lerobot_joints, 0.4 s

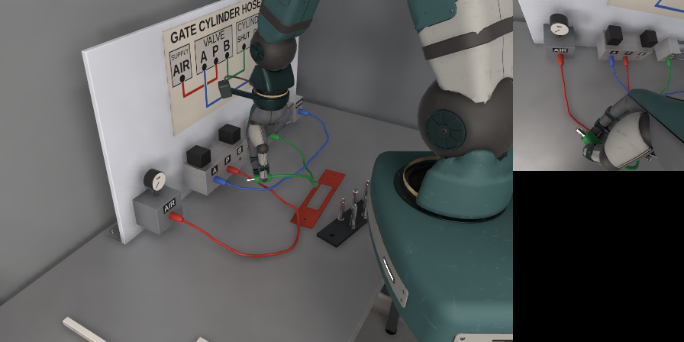R joints 49 21 134 21 31, 301 -227 223, -8 56 -82, 17 -81 -56, 10, tips 15 35 123, 19 60 125, 4 59 124. Torso joints 860. Base. Camera 306 497 713, 1 -83 -55, -100 -1 0
{"j1.pos": 48.5, "j2.pos": 21.1, "j3.pos": 134.4, "j4.pos": 21.5, "j5.pos": 30.8, "grip.pos": 10, "thumb_x.pos": 15.3, "thumb_y.pos": 34.8, "thumb_z.pos": 123.4, "index_x.pos": 19.2, "index_y.pos": 60.4, "index_z.pos": 124.8, "middle_x.pos": 4.0, "middle_y.pos": 59.3, "middle_z.pos": 124.1, "t1.pos": 859.7, "forward.pos": 0.0, "left.pos": 0.0, "turn_left.pos": 0.0}

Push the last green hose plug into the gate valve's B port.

{"j1.pos": 61.5, "j2.pos": 18.2, "j3.pos": 126.2, "j4.pos": 44.1, "j5.pos": 39.6, "grip.pos": 0, "thumb_x.pos": 20.4, "thumb_y.pos": 60.3, "thumb_z.pos": 112.9, "index_x.pos": 19.6, "index_y.pos": 41.0, "index_z.pos": 116.7, "middle_x.pos": 4.4, "middle_y.pos": 53.8, "middle_z.pos": 121.7, "t1.pos": 859.7, "forward.pos": 0.1, "left.pos": 0.0, "turn_left.pos": 0.0}
